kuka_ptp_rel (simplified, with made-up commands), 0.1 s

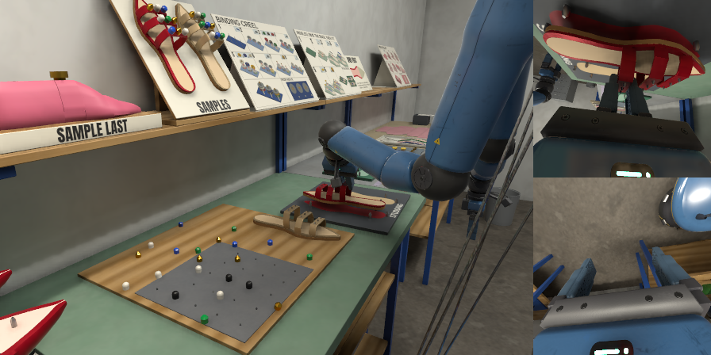R joints 86 0 70 0 -70 -86, 102 -539 679, 0 0 -100, 0 100 0, 94. L joints -30 9 93 33 -79 -57, 441 -131 912, 3 -64 -77, 100 5 0, 18. Torso joints 745. Base. Camera 82 894 1243, 51 -81 -28, -85 -53 0

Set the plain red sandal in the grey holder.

R: PTP_REL {A1 0.00, A2 0.03, A3 -0.05, A4 0.00, A5 0.01, A6 0.00}
L: PTP_REL {A1 -0.12, A2 0.06, A3 -0.05, A4 -0.07, A5 -0.09, A6 0.03}
L: GRIP(0.0)
